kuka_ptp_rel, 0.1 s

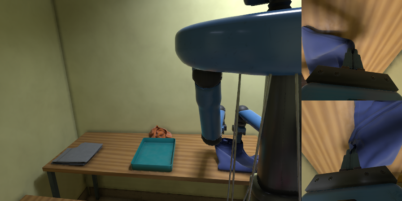R joints -22 21 80 0 -94 -70, 552 -29 116, 11 4 -99, -99 -2 -11, 4. L joints -14 17 86 0 -96 -74, 553 95 121, 12 -3 -99, 99 3 12, 6. Torso joints 758. Base. Camera -698 281 746, 94 21 -25, 20 -98 -7

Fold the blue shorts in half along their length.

R: PTP_REL {A1 0.03, A2 1.41, A3 -3.67, A4 -0.15, A5 1.58, A6 -0.17}
R: GRIP(0.0)
L: PTP_REL {A1 0.42, A2 1.44, A3 -3.39, A4 0.30, A5 1.08, A6 -0.37}
L: GRIP(4.7)
